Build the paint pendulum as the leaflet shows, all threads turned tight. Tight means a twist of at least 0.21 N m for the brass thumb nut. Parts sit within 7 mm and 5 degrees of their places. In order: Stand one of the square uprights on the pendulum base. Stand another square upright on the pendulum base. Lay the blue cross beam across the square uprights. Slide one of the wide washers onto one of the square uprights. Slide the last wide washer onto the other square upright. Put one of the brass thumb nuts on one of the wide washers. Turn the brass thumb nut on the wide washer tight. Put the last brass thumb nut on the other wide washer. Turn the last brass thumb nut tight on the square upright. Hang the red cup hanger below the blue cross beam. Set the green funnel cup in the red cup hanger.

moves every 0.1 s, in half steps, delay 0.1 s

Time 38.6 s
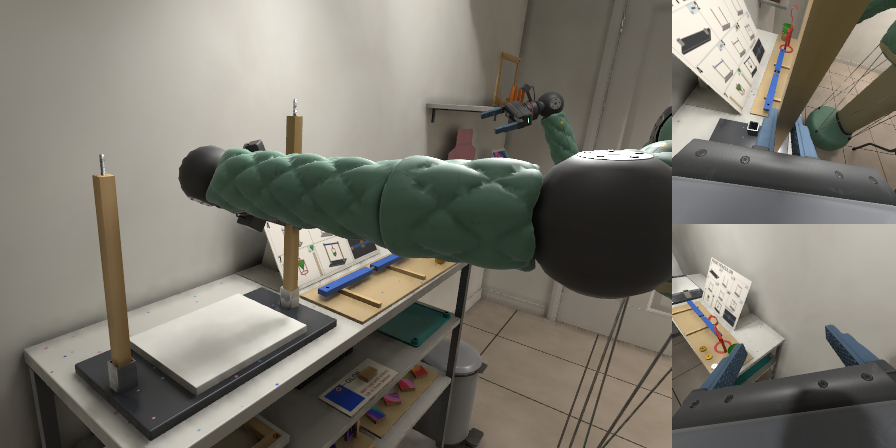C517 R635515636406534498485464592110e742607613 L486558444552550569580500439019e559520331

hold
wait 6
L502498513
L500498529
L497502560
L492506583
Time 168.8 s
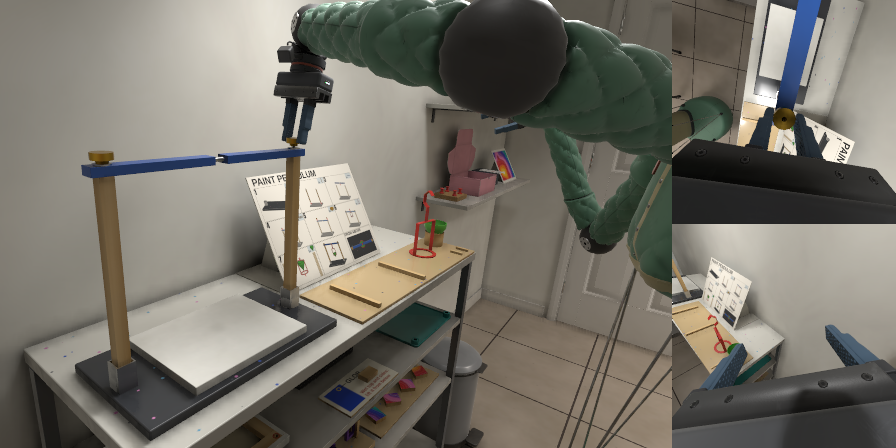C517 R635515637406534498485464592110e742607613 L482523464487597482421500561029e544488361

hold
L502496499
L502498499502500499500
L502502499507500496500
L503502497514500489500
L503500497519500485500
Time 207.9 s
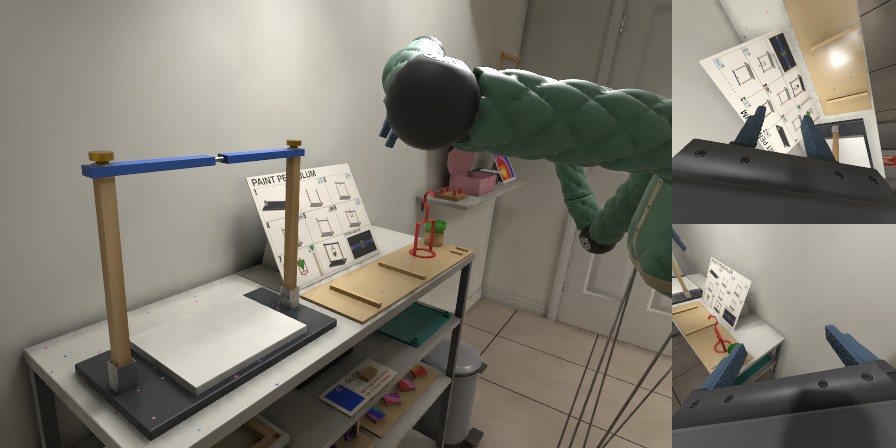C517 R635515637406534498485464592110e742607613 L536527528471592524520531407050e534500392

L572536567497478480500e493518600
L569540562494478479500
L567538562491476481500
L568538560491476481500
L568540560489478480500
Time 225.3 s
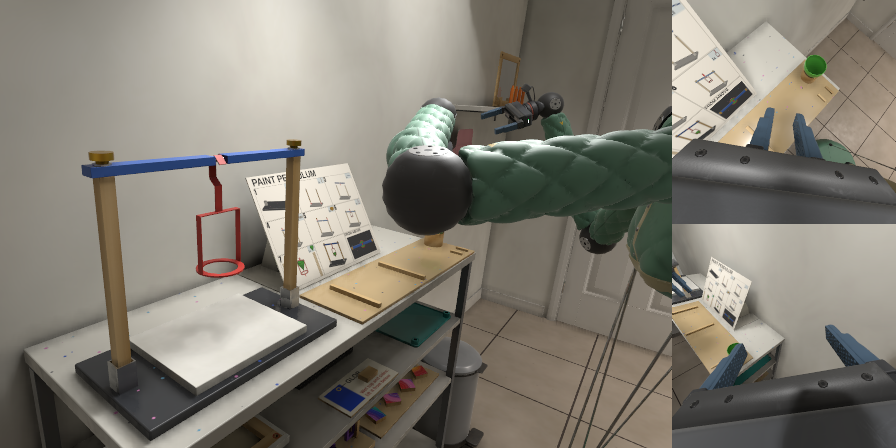C517 R635516637406534498485464592110e742607613 L565554543503580560600502492028e535529389

L568544566522490496500
L567544568523490499500
L565544569525490499500e520588566
L565544569525490501500e526594566
L564544567525490501500e535600567
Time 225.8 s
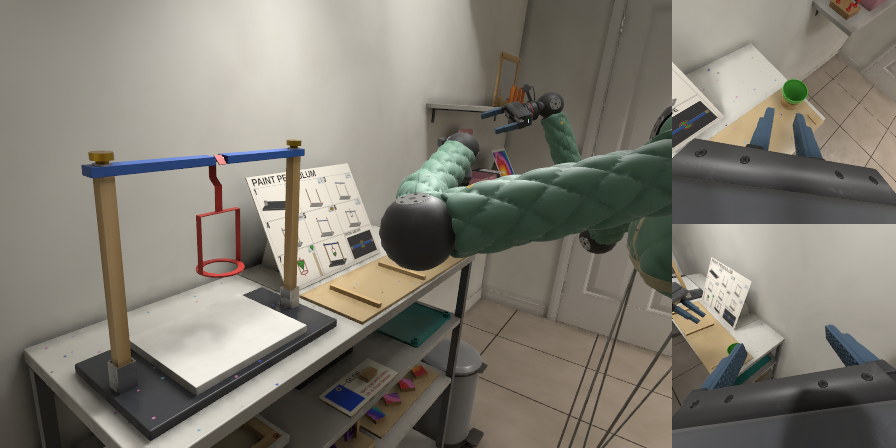C517 R635515637406534498485464592110e742606613 L584568564498565576600500502028e539554409

L561548568523490500500e543606567
L550548565520492502500e546596562
L537548559516494503500
L523546549510496503500
L509534534
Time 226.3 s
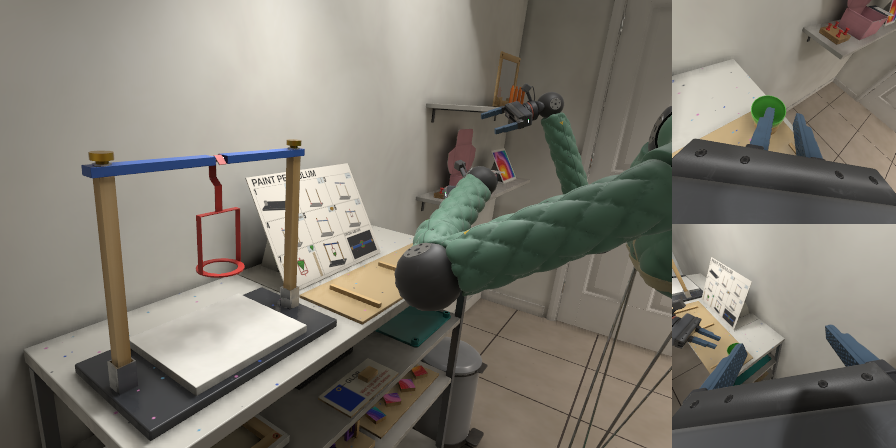C517 R635515637406534498485464592110e742606613 L597580581492552585600500509028e548574422

L503522520
L500512508
L499504504
hold
hold
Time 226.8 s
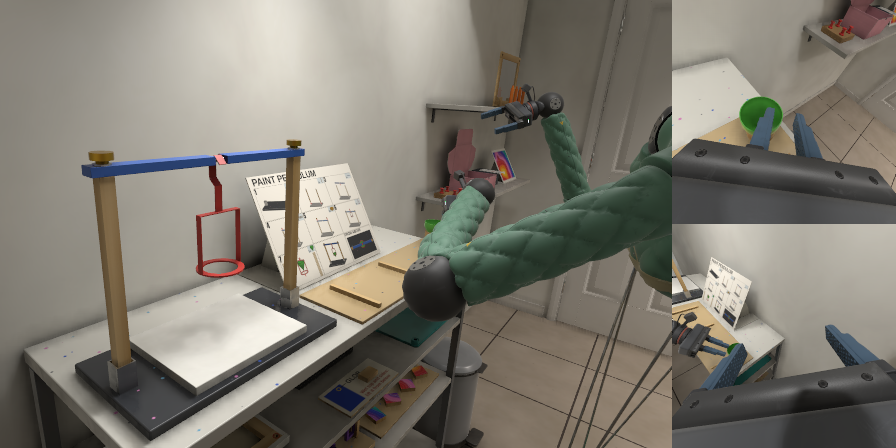C517 R635515637406534498485464592110e742606613 L598587587491550586600501510028e552580426

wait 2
L501498496
L500498494
hold
L499496496
hold
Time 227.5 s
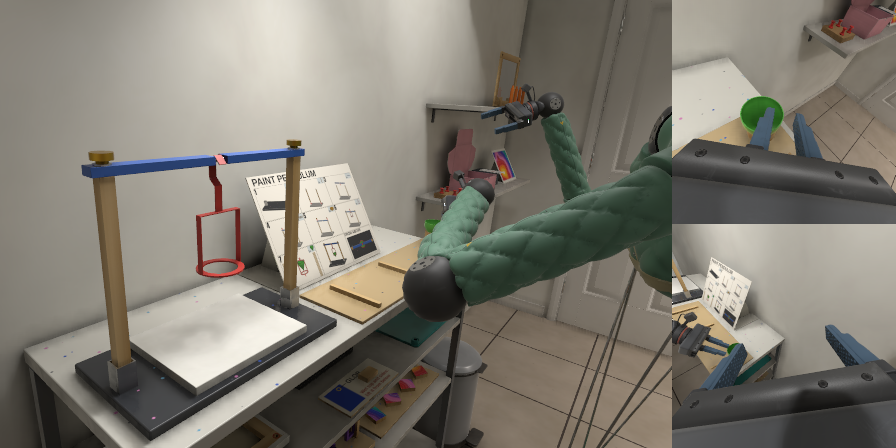C517 R635515637406534498485464592110e742606613 L597587587491550586600501510028e552580426

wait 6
L501500504
L500504515e501498517
L498514527e504502528
L497522537e509508534
L498530529e513514527
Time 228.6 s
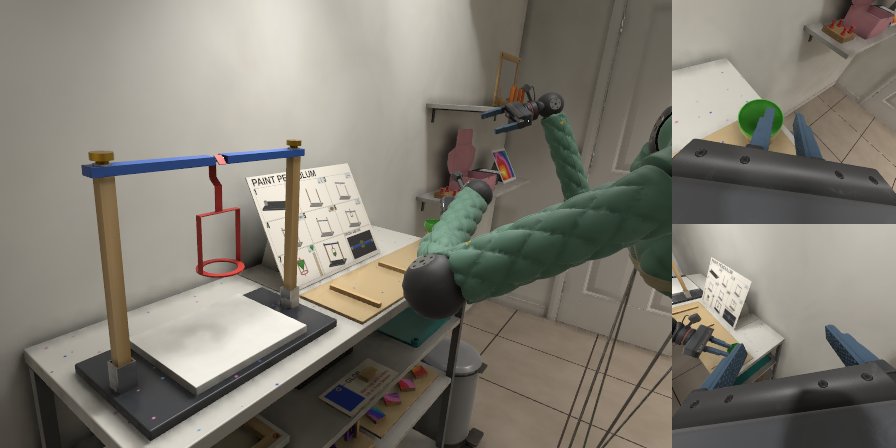C517 R635515637406534498485464592110e742606613 L597588590491550586600501510028e553580429

L499528516e512514514
L501524504e509512505
L500518500e507510504
L501510498e505506506
Le502502507
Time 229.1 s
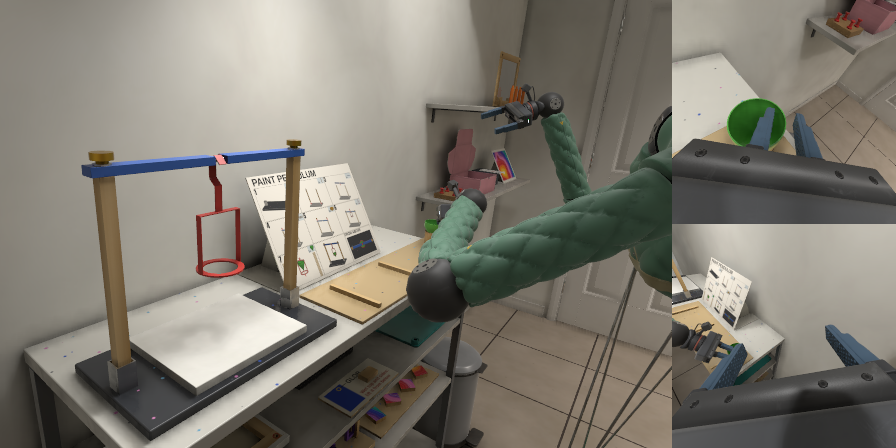C517 R635515637406534498485464592110e742606613 L596596595491550586600501510028e555584432

L502498499
L502498499501500498479
hold
hold
hold
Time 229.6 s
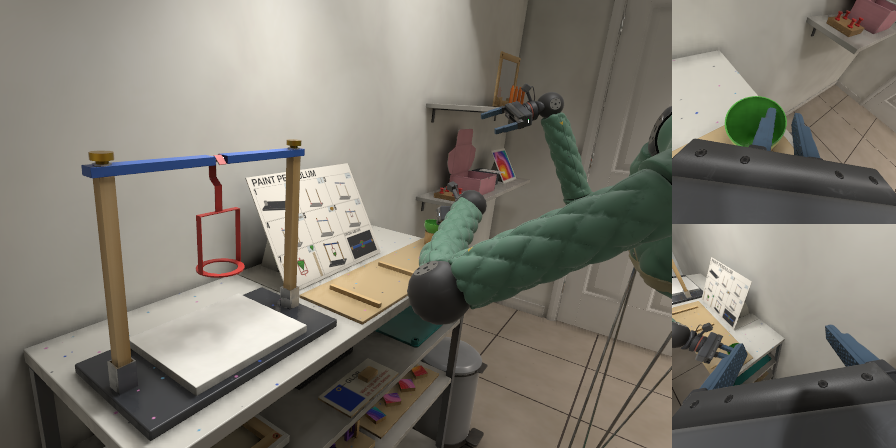C517 R635515637406534498485464592110e742606613 L597597596492550586600500510013e556584432

L501496498
hold
L501496498502500501497
hold
L501498498500500500507
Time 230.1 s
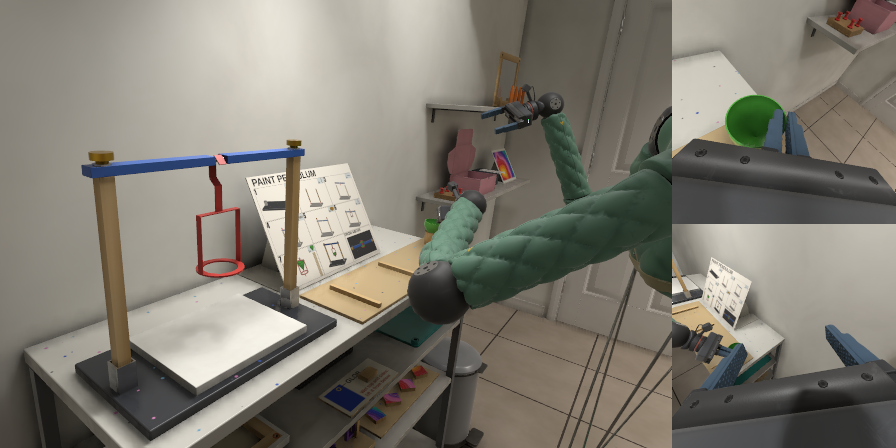C517 R635515637406534498485464592110e742606613 L597596595492550586600500510006e556584431

hold
L500496500
L500484500
L501466498e488478511
L501434496e478460517
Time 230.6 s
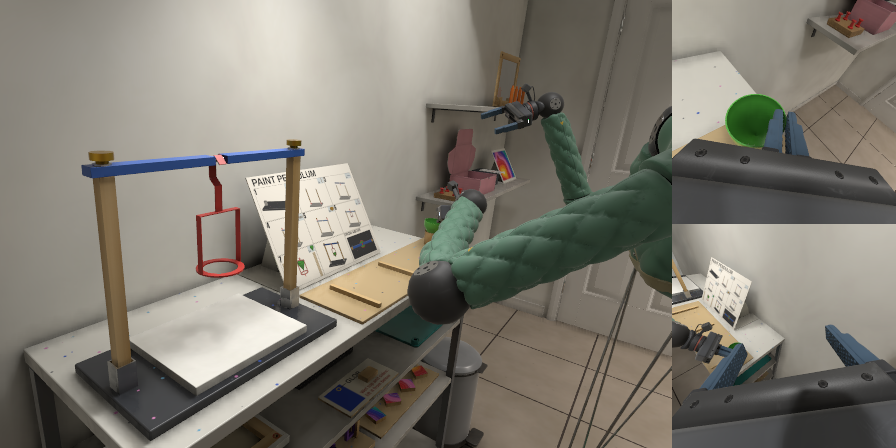C517 R635515637406534498485464592110e742606613 L597595596492550586600500510006e555582432

L497410489498500501500e470446516
L480420461490500499500e461432492
L462444430484500499500e454424459
L450470408478500498500e455426434
L448486401476500497500e462430430
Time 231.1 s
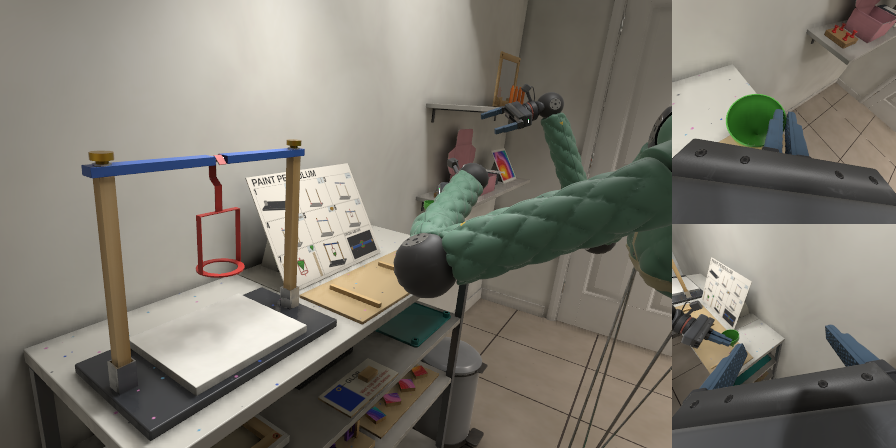C517 R635515637406534498485464592110e742606613 L592578588491556583599500510006e547569429

L444492400474500496500e467432428
L445494398473502498500e473434423
L445494398473502498500e479440423
L445492398476500497500e485444423
L443492398478500498500e491450418
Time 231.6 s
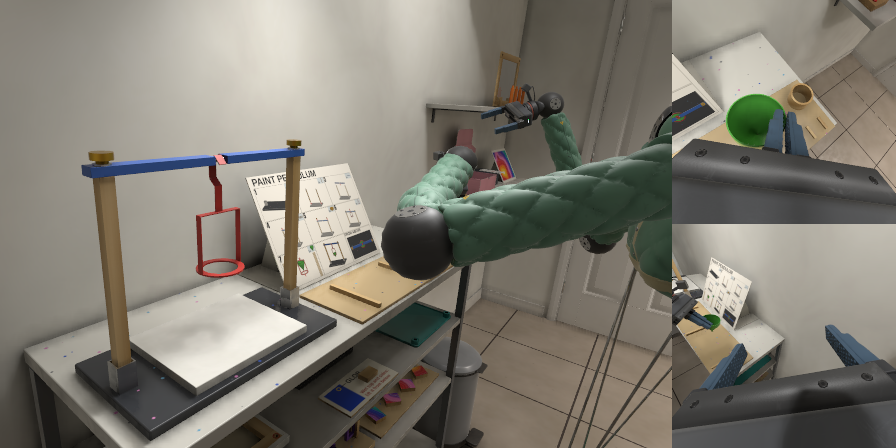C517 R635515637406534498485464592110e742606613 L578576562493573568600501509005e538551407

L444490400482500499500e496454415
L444490400486500498500
L444490400486500498500
L445490402488500499500
L444488402490500499500e517468409
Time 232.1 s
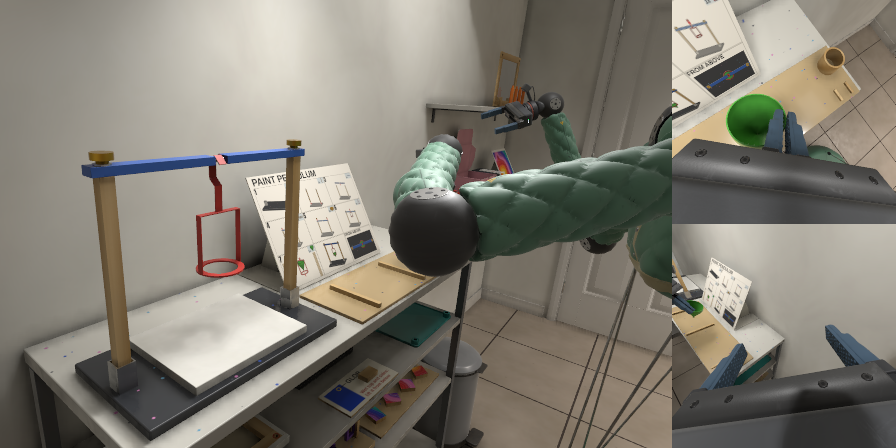C517 R635515637406534498485464592110e742607613 L561573533495584555600500510005e539538377

L444486402494500500500e523470409
L445486402496500501500e528476412
L445488402496500499500e532482412
L445488402e536480413
L443488404e540480416
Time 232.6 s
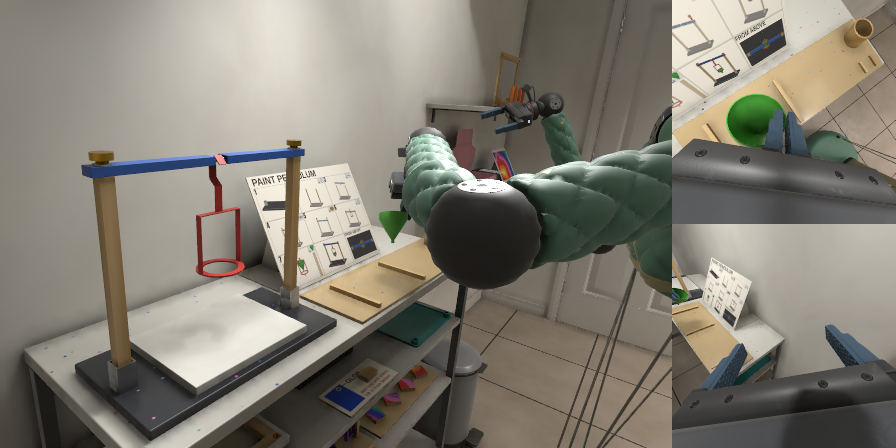C517 R635515637406534498485464592110e742607613 L546570507495586550600500510005e548531351

L443488404e543482419
L445486404502500501500e546484422
L445486404e548484422
L445486404504500501500e548480429
L444486406506500502500
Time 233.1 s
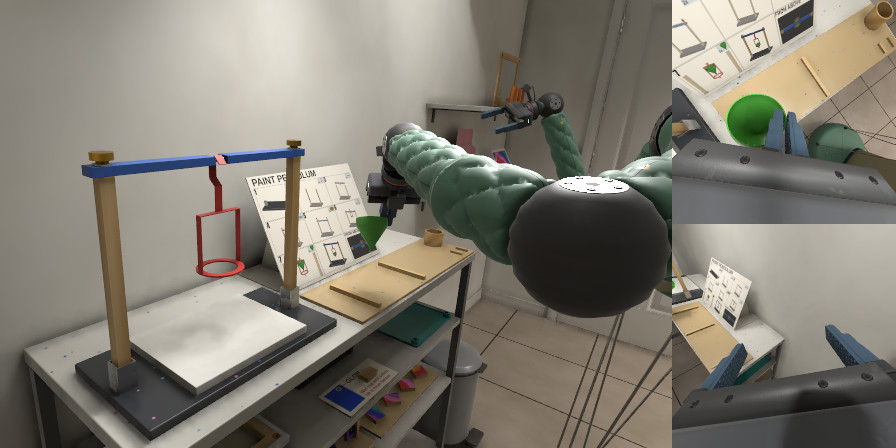C517 R635515637406534498485464592110e742607612 L532568484495586551600500509005e559526332

L446484409510500501500
L446486409510500501500
L444484406512498501500
L448486409514500502500
L444484408518500503500
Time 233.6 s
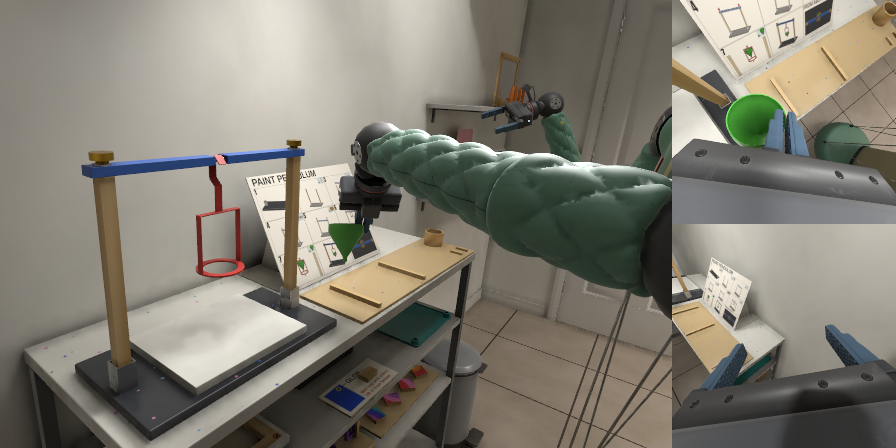C517 R635515636406534498485464592110e742607613 L515564456494580559600500510005e578520309

L445484411520500502500
L446482413522500502500
L448482414524500503500
L445482411524500503500
L445480413526500504500
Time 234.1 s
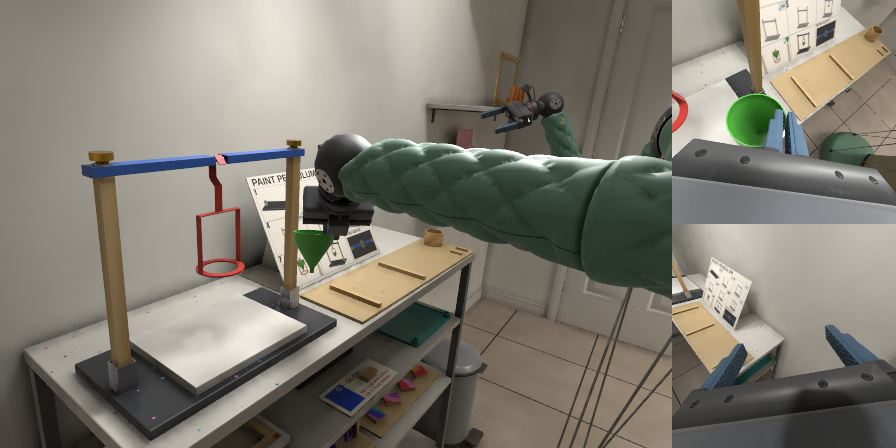C517 R635515636406534498485464592110e742607613 L501561434493568573600500509005e590517300

L442482422524500503500
L436482433522498502500
L437486465516500501500
L446492499510500501500e459516527
L463494518
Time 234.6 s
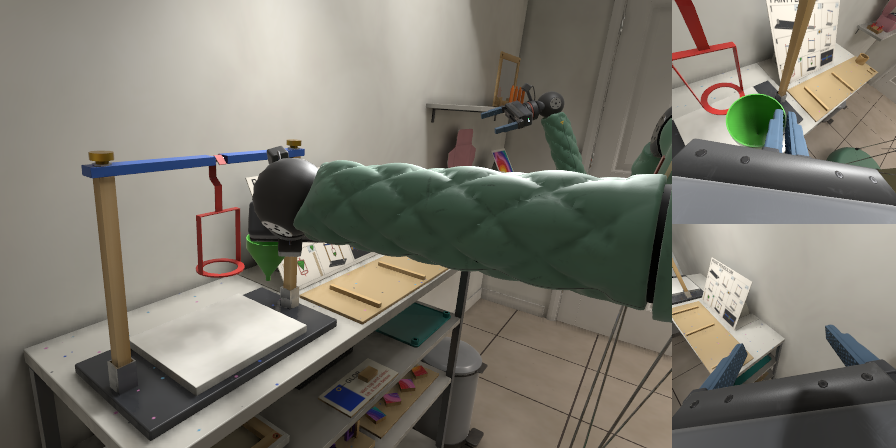C517 R635515636406534498485464592110e742607613 L483557416492550586600499509005e591517299

L478492517
L493496508
L501496504
hold
hold
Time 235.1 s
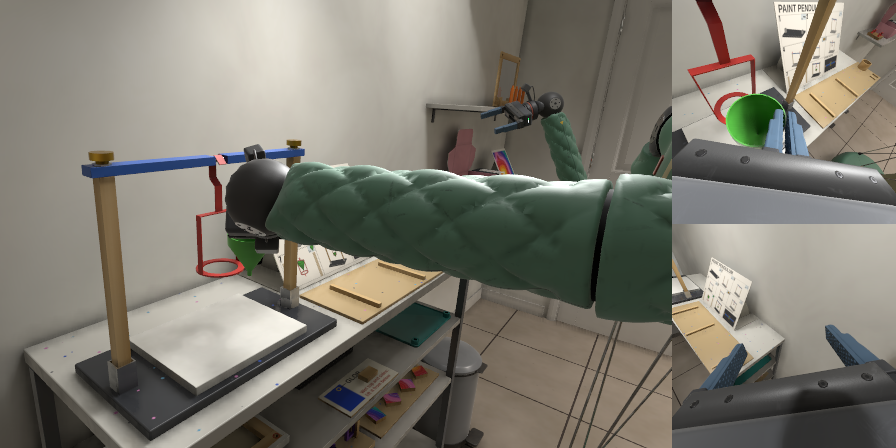C517 R635515636406534498485464592110e742607613 L478556418491550586599500510005e588517301

L502496501
hold
hold
L504496501
L506496502
L507496504
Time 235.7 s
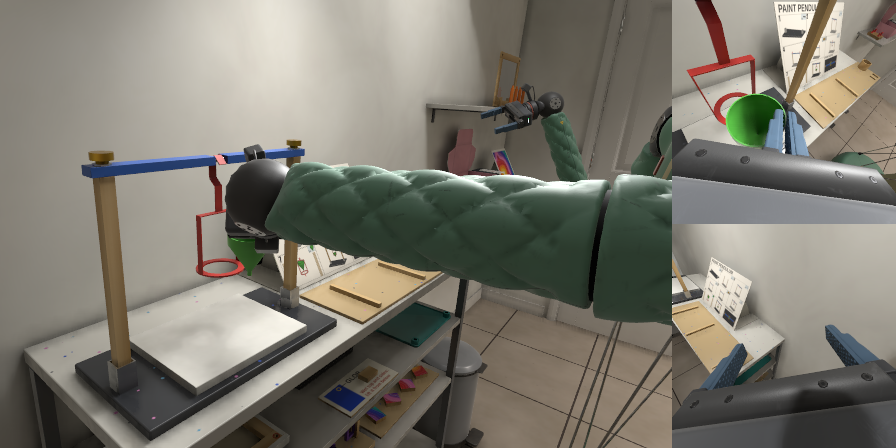C517 R635515636406534498485464592110e742607613 L478556418491550586600500510005e588518301

hold
L503496503
hold
hold
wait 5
L498496506498500499500
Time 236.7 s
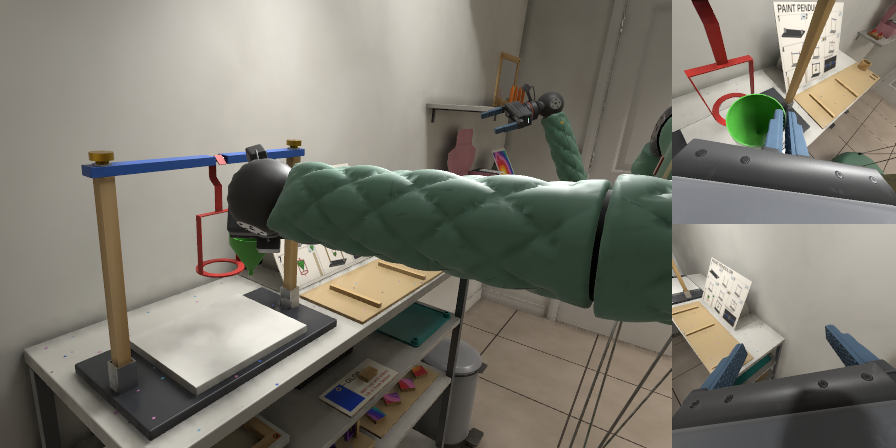C517 R635515636406534498485464592110e742607613 L478556419491550586600500510005e588518301

L490496512494500498500
L479496523489500495500
L468496532487500494500
L463496533490500497500
L464496531
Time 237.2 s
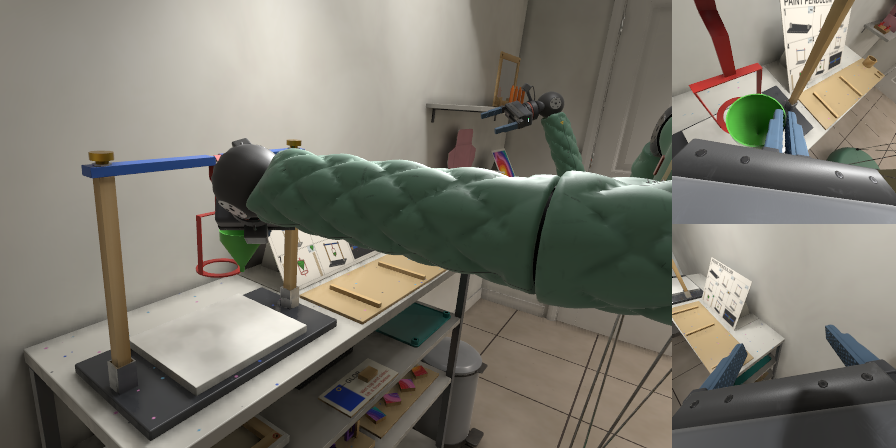C517 R635515636406534498485464592110e742607613 L472557424494556582599497510005e582520306

L464494529
L467496528
L472506525
L480518519
L491528510
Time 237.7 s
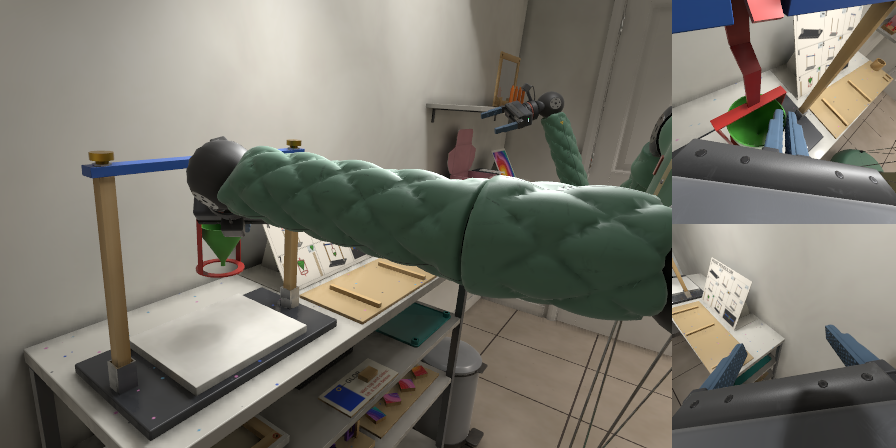C517 R635515636406534498485464592110e742607613 L463558431494557582599497510005e572523315

L501534504
L502534499
L502534499
L502530501
L504522501498500499500
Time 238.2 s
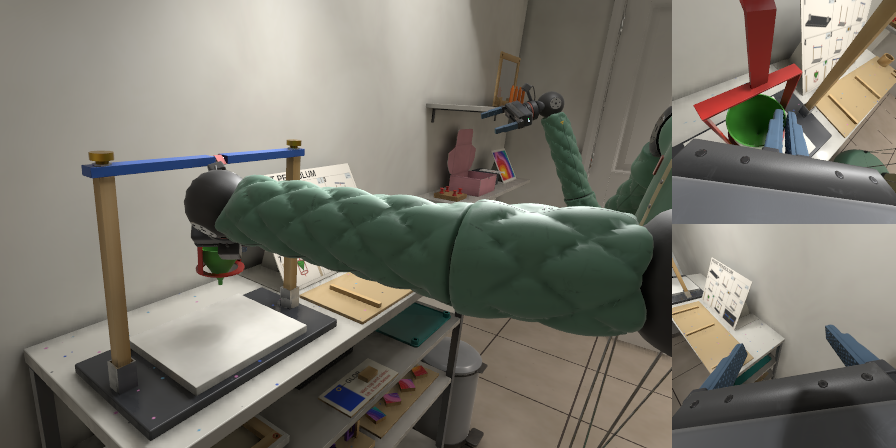C517 R635515636406534498485464592110e742607613 L462568432494557582599497510005e571527317

L504514501
L504508501
L504502501
L504500501
hold
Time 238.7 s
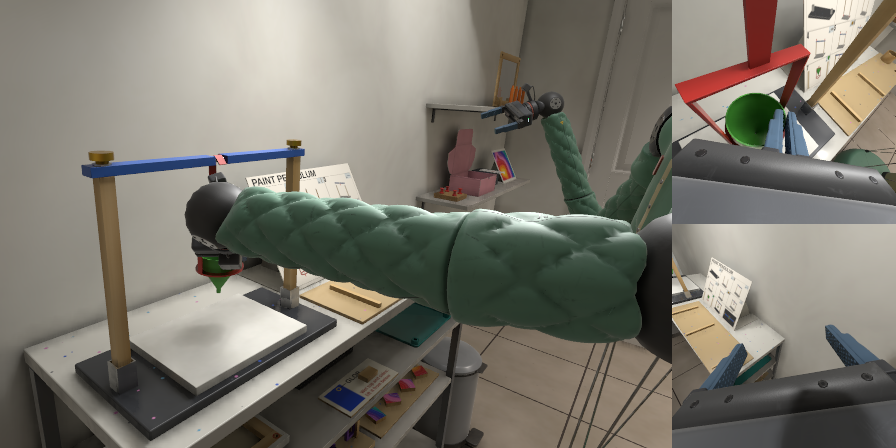C517 R635515636406534498485464592110e742607613 L462572432494557582599497510005e571528317

hold
hold
L502498501500500500513
hold
hold
hold
